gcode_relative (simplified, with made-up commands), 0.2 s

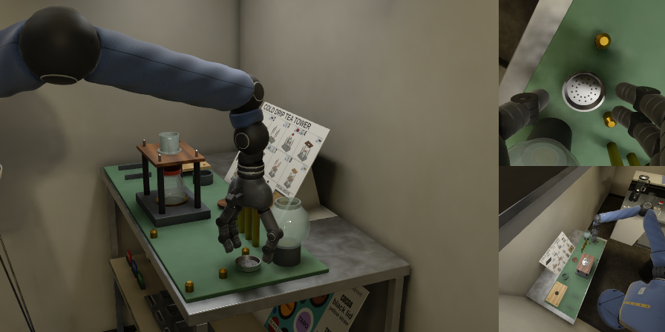R 780 -462 66, -1 1 -100, -62 78 1, 75, tips 0 -50 177, 15 48 178, -15 48 179. Base. Camera 482 -1605 643, 24 92 -31, 97 -25 1

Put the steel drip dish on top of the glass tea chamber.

G91 G1 X-0.1 Y0.0 Z-5.0 A0.0 B0.0 C0.0 S75.9
